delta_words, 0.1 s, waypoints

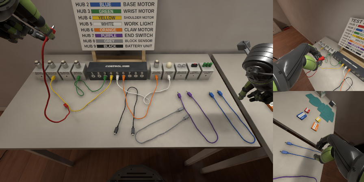R 427 406 288, 0 100 3, 100 0 -1, 23, tips 15 28 125, 24 66 126, 6 65 126, -10 41 66, -21 39 60. L -209 152 286, 17 89 42, 92 0 -39, 5, tips 16 -39 123, 23 -61 125, 6 -58 124, -10 -43 56, -22 -42 50. Base. Head 0 52. Camera 551, 0 79 62, 100 0 0

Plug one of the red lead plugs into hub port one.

R away 1 open 1t500499500i500500500m500500499r500500500l499500500 L right 1 up 29 away 1 tipaway 8 cw 8 tipright 4 close 5t502479490i498513495m499511495r500501500l501501501 B501499500 E498499
